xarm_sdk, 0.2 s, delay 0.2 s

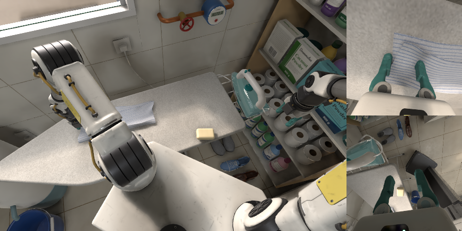R 464 -212 1080, 0 0 -100, -71 -70 0, 44. L 164 561 895, 2 -2 -100, 66 -75 3, 50. Camera 0 28 1682, 43 20 -88, 42 -91 0
right.set_servo_cartesian([463.7, -211.8, 1080.0, -179.7, 0.0, -45.4])
right.set_gripper_position(515)
left.set_servo_cartesian([163.8, 561.4, 895.0, 178.3, 0.0, 41.3])
left.set_gripper_position(587)

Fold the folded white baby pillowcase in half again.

right.set_servo_cartesian([463.7, -211.8, 1080.1, -179.7, 0.0, -45.4])
left.set_servo_cartesian([170.7, 553.6, 892.5, 178.5, -0.1, 41.3])
left.set_gripper_position(365)
